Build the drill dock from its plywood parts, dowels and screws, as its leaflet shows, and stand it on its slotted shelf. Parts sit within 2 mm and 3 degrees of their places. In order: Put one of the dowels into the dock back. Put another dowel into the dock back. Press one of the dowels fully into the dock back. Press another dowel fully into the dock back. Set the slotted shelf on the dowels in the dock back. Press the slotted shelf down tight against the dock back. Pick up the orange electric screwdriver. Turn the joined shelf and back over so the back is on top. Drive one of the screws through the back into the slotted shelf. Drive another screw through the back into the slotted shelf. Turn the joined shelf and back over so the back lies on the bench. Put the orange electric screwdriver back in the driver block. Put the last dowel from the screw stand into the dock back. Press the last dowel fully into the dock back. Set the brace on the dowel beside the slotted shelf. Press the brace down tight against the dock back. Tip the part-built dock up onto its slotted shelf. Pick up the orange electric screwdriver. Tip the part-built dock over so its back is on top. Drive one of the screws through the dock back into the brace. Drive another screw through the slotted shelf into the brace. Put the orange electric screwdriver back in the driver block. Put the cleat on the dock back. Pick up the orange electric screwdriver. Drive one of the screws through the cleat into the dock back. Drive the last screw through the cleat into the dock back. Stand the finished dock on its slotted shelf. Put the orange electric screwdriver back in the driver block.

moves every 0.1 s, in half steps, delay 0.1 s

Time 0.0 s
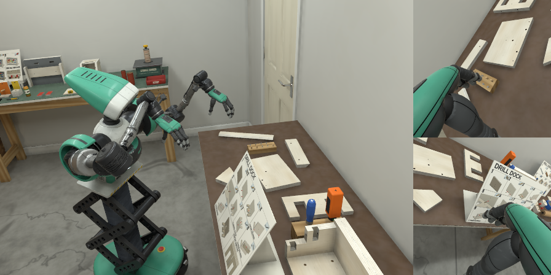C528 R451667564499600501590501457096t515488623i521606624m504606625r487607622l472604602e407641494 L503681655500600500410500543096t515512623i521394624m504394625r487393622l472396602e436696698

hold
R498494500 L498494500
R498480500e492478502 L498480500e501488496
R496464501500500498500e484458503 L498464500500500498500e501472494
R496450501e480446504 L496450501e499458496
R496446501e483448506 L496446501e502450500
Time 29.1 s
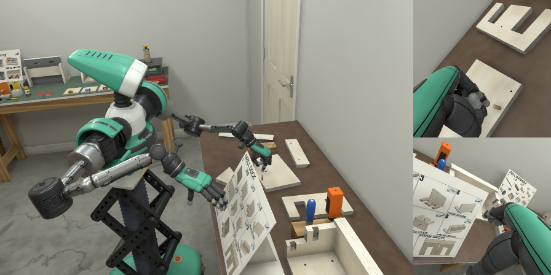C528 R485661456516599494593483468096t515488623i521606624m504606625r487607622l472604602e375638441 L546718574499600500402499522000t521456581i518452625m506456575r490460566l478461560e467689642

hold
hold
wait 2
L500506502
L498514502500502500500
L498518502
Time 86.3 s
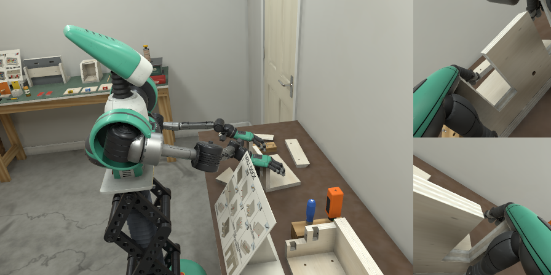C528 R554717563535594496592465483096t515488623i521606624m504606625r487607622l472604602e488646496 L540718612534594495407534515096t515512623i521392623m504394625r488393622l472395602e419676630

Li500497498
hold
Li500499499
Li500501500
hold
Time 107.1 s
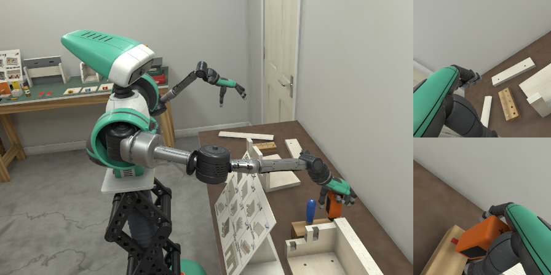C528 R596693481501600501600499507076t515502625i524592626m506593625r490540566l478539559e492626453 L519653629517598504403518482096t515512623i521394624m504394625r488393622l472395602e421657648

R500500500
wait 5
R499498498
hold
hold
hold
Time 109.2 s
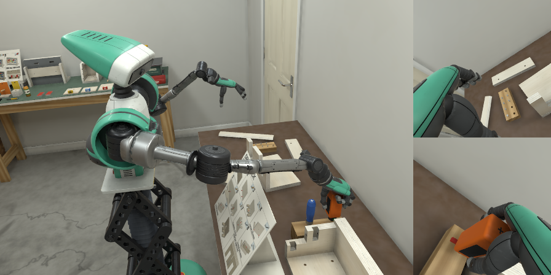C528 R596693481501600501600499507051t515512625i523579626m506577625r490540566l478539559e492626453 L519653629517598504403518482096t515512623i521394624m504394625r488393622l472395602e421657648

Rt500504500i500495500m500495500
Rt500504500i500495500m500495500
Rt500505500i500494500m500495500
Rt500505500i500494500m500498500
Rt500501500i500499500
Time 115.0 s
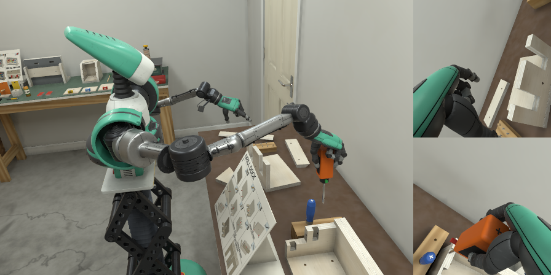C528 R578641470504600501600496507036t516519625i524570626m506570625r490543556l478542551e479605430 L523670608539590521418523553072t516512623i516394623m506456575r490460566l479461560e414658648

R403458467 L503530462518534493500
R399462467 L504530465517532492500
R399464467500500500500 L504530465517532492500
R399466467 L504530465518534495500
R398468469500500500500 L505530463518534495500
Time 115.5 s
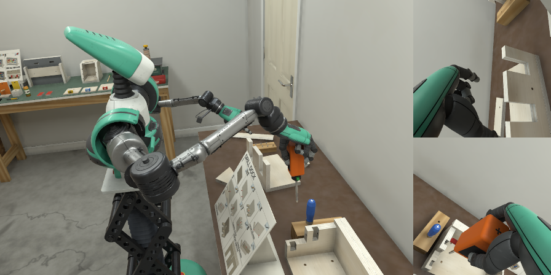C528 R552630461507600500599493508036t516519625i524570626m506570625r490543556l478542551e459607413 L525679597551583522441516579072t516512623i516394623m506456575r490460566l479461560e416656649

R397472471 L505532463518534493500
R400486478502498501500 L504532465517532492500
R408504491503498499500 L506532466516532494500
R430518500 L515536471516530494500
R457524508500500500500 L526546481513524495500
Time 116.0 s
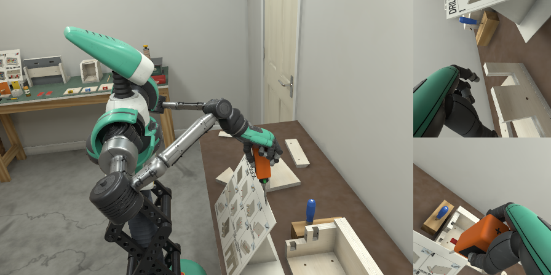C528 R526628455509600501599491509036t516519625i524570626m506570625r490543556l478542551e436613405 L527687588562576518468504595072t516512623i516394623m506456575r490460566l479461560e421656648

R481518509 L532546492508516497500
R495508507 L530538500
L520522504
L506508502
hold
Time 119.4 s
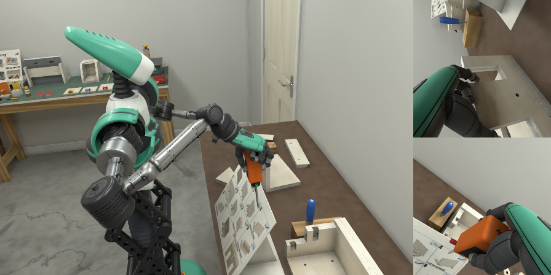C528 R522631456509600501599491509036t515519625i525569625m507570626r490543556l478542551e431616404 L541705588565574515478500597072t516512623i516394623m506456575r490460566l479461560e431663641

hold
hold
hold
hold
Rt503536487
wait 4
Rt504536488
hold
hold
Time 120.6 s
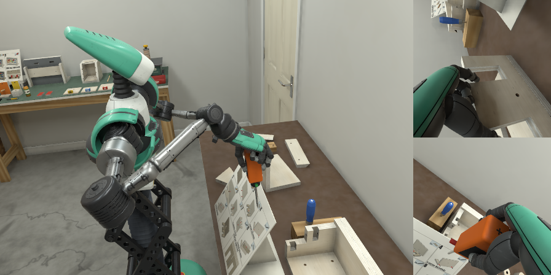C528 R522631456509600501599491509036t515519624i525569625m507570626r490543556l478542551e431616404 L541705588565574515478500597072t516512623i516394623m506456575r490460566l479461560e431663641

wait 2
L502500501
L502502501
hold
L500500500
hold
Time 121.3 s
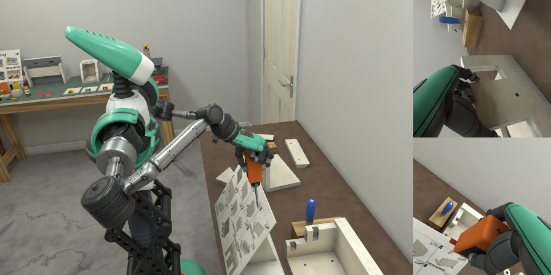C528 R522631456509600501599491509036t516519624i525569625m507570626r490543556l478542551e431616404 L542705588566574515478500597072t516512623i516394623m506456575r490460566l479461560e431663641

hold
Lt499490502i499512502
Rt505537488m498482492 Lt499489502
Lt500491501i500510501
Lt500495500i500502501
Lt500491502i500512502m500500499r500500499
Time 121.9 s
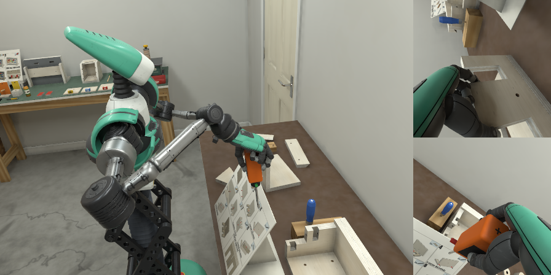C528 R522631456509600501599491509036t518519624i524570625m506569625r490543556l478542551e431616404 L542705588565574515478500597058t515503624i515404625m506456575r490460566l479461560e432663640

Lt500477502i501527501m500500497r500500497l500500498
Lt502463499i503540497l501500497
Lt502462497i503540496m500500497r500500497
Rt502537488i497481494m500483493 Lm500500497r500500497l501499497
R499498502 Lm500500497
Lt501463498m500500497r500500497l500500498
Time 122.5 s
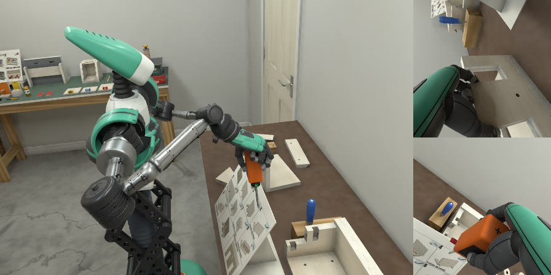C528 R522631456509600501599491509036t518519624i524570625m507569625r490543556l478542551e431616404 L542705587566574515478500597054t515500625i515406625m506456570r491460562l479461556e431664640

Lm500500497r499500497l500500498
hold
Rt501537488 Lm500500497r500499497l500499498
hold
L505494504m500500497r500499498
L514480508499500506500m500499498r499499499l500499499
L526464511500500511500e532496492
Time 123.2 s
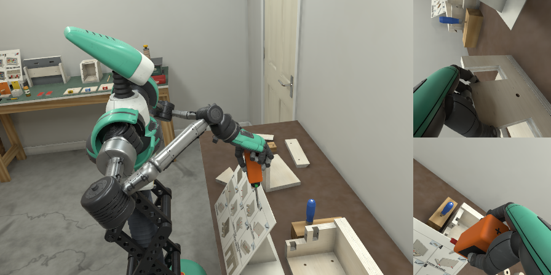C528 R522631456509600501599491509036t517519624i524570625m507569625r490543556l478542551e431616404 L542705588565574515478500597055t515501625i515406625m506456564r490459557l479460552e432663640

L535454509499500513500
L540450509498498514500r500498499l500499499
L545450511496498514500
L546456509496500514500
L544458508496500514500
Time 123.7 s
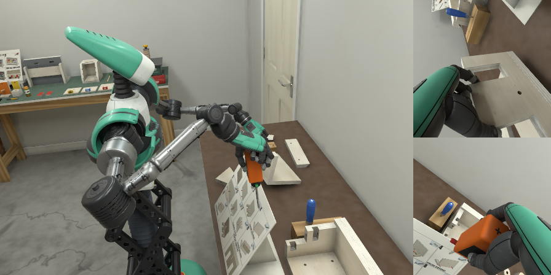C528 R522631456509600500599491509036t517519624i524570625m507569625r490543556l478542551e431616404 L550696590557581514477499597055t517501625i516407625m506455563r490457556l478458551e444661637

L536452507498500510500
L517440505
L502436501t498462497
Rt501537488 L494444499
L494460499
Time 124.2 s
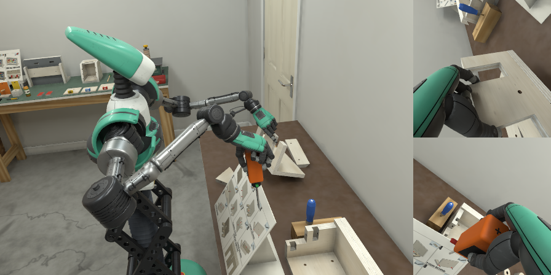C528 R523631456509600500599491509036t517519624i524570625m507569625r490543556l478542551e431616404 L559683592549586512478500598055t517501625i516407625m506455563r490457556l478458551e454656634

L496478500
hold
L500494500
Lt497463497
L496488498
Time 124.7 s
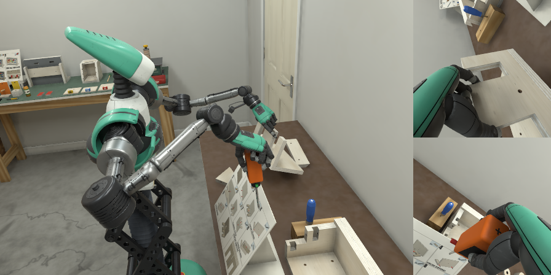C528 R522631456509600500599491509036t516519624i524569625m507569625r490543556l478542551e431616404 L559679592549586512478499597055t517501625i516406625m506455563r490457556l478458551e455654635

L496472498
L496456498500498500500
L496446498
L496446500
L496454500
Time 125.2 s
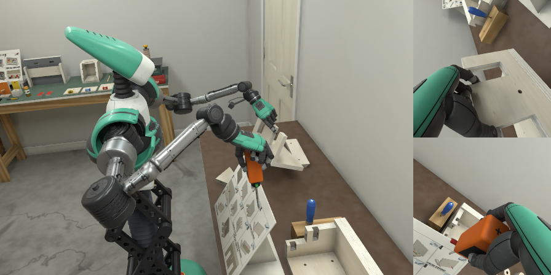C528 R522631456509600500599491509036t516519624i524569625m507569625r490543556l478542551e431616404 L559672592549586512477499597055t516501625i516407625m506455563r490457556l478458551e456652635

L496468498
hold
hold
hold
hold
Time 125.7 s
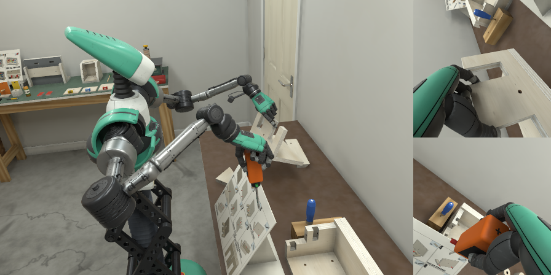C528 R522631456509600500599491509036t516519624i524569625m507569625r490543556l478542551e431616404 L559666592549586512477499597055t516501625i516407625m506455563r490457556l478458551e458650635

B499503499
B498507497
B496512496
B495516495
B494520493
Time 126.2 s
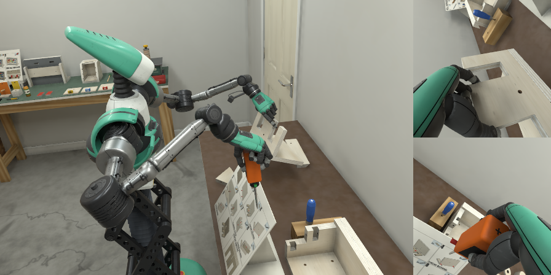C528 R521632457509600501599491508036t516519624i524569625m507569625r490543556l478542551e429616407 L558666593549586512478499597055t516501625i516407625m506455563r490457556l478458551e457650638

B492524492
B491528491
B490532489
B489535488
B488538488
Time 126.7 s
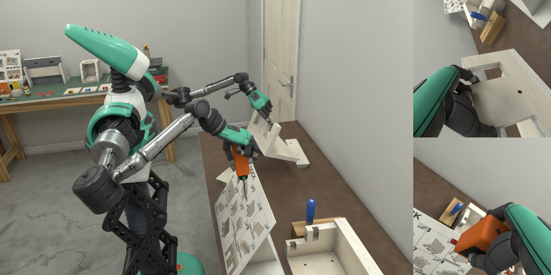C528 R513631468509600500599491505036t516519624i524569625m507569625r490543556l478542551e419616420 L554666602549586510481499598055t516501625i516407625m506455563r490457556l478458551e455650650

B488541487
B487544485
B486546484
B485548484
B485550484
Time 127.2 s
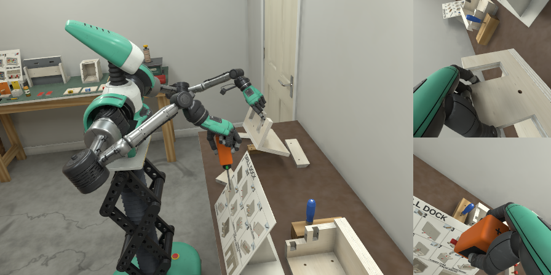C528 R501631485509600500600491500036t516519624i524569625m507569625r490543556l478542551e405616442 L549666617550586508486499599055t516501625i516407625m506455563r490457556l478458551e453650669

B484551483
B484552482
B484553482
B484553483
B484553483
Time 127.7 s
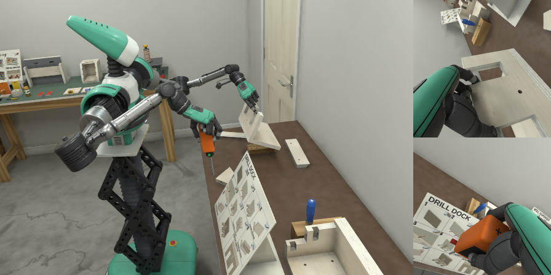C528 R487631507509600499599491493036t516519624i524569625m507569625r490543556l478542551e388616470 L544666635550586504492499600055t516501625i516407625m506455563r490457556l478458551e451650694

B484552483
B484551483
B485550483
B485549483
B486547484
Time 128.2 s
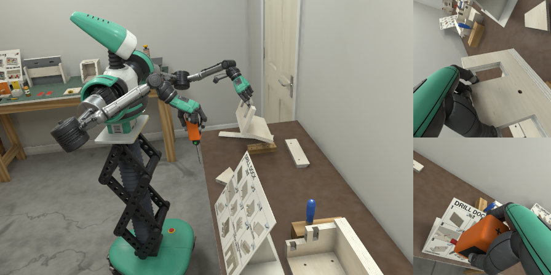C528 R474631530509600498599491487036t516519624i524569625m507569625r490543556l478542551e374616499 L540666655550586501499499600055t516501625i516407625m506455563r490457556l478458551e451650719

B486545486
B487542486
Lt499462498 B488539487
L496492497 B489536488
B490532489
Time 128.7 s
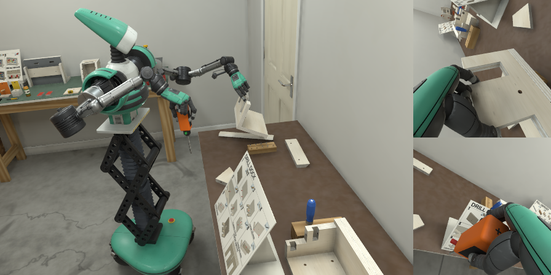C528 R465631550509600498598491481036t516519624i524569625m507569625r490543556l478542551e363616524 L537666671550586498504500600055t516501625i516407625m506455563r490457556l478458551e452650739

B491528490
B492525492
B493521493
B495517494
B496513496
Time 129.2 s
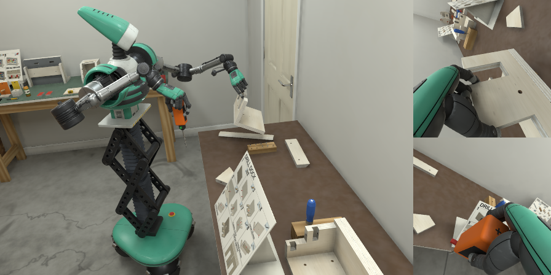C528 R460631563509600498597491478036t516519624i524569625m507569625r490543556l478542551e357616541 L536666681550586496508500600055t516501625i516407626m506455563r490457556l478458551e453650752

B497509498
hold
hold
hold
hold
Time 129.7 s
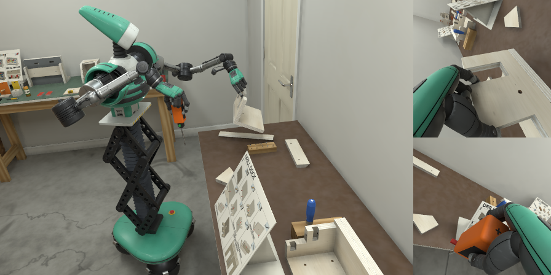C528 R459631566509600497597491477036t516519624i524569625m507569625r490543556l478542551e356616545 L536666684550586496509500600055t516501625i516407626m506455563r490457556l478458551e454650756

hold
hold
L496496502 E497502
E484511
Rt503537488i498482494m498482493 E469522
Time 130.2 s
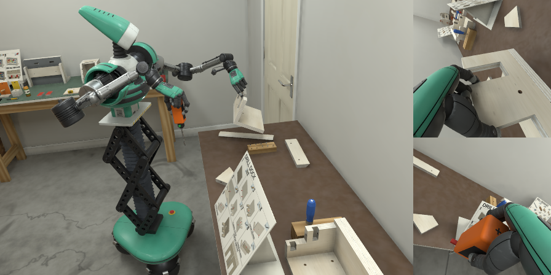C528 R459631566509600498597491477036t516519624i524569625m507569625r490543556l478542551e356616545 L536666684550586496509500600055t516501625i516407626m506455563r490457556l478458551e454650756

E464525
E474519
hold
hold
hold
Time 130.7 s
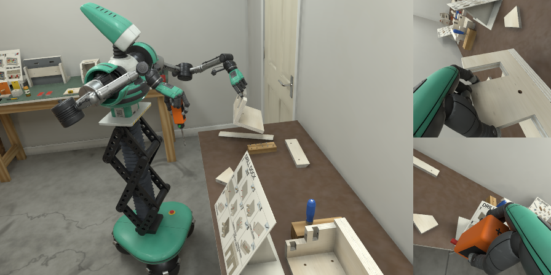C528 R459631566509600498597491477036t516519624i524569625m505569625r490543556l478542551e356616545 L536666683550586496509499600055t516501625i516407626m506455563r490457556l478458551e453650756

hold
hold
hold
L498474502
L498454502
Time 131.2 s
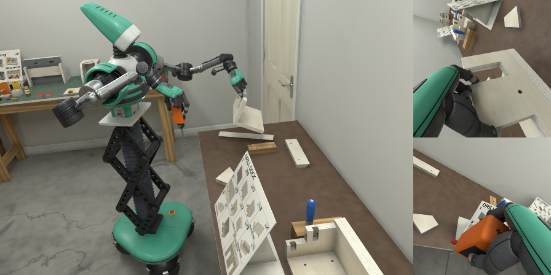C528 R459631566509600498597491477036t516519624i524569625m505569625r490543556l478542551e356616545 L536666683550586496509499600055t516501625i516407626m506455563r490457556l478458551e453650756

L496432500
L496418498
L496404500
L496400500
L496398500
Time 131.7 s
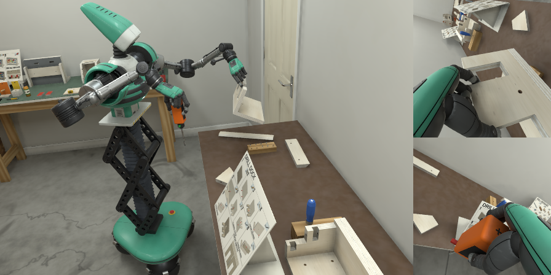C528 R459631566509600498597491477036t516519624i524569625m505569625r490543556l478542551e356616545 L536649683550586496509499600055t516501625i516407626m506455563r490457556l478458551e458644754

L496400500
L496410500
Rt502537488m500483494 L496422500
L496440500
L498458500
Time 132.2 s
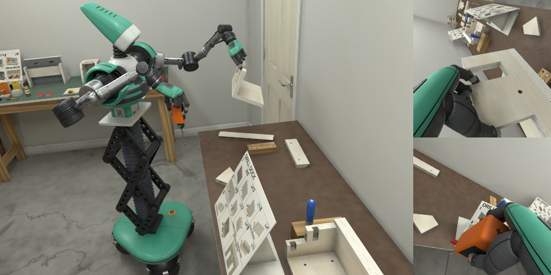C528 R459631566509600498597491477036t516519624i524569625m505569625r490543556l478542551e356616545 L536626683550586496509499600055t516501625i516407626m506455563r490457556l478458551e464632749

L498478500
L496490500
Lt500462497i501538496
hold
hold
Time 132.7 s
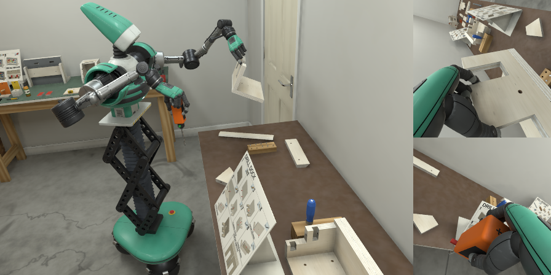C528 R459631566509600498597491477036t515519624i524570625m505569626r490543556l478542551e356616545 L536621683550586496509499600055t516501625i516407626m506455563r490457556l478458551e465629747

R496502500 L496500500
R498514500e498512500 L496510500e502516498
R498526500e500524500 L498524502500500500500e506532494
R498538500e500534500 L498536500e506546494
R500544500e498536500 L498542500e506550496
